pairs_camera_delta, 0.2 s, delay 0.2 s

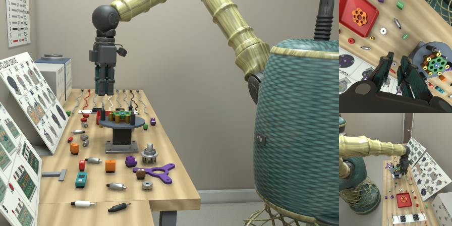R -220 -80 1184, -6 97 23, 46 23 -86, 21. Camera 375, 5 -97 -23

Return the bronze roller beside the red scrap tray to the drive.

position x=-27 y=+60 z=+83 rotation rx=+3.1 ry=-47.4 rz=-11.3
